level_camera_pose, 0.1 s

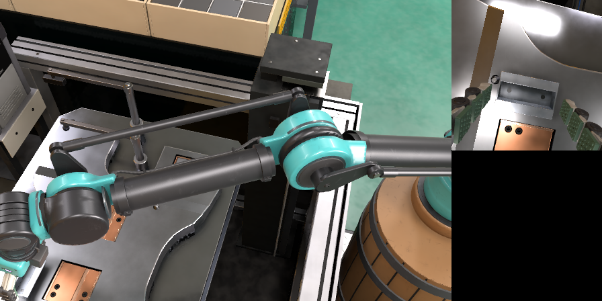R -403 919 381, -26 96 7, 26 0 97, 92. Camera 990, 0 80 60, 100 0 0
R399730345474596507526500597092

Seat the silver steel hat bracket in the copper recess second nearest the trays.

R399732345
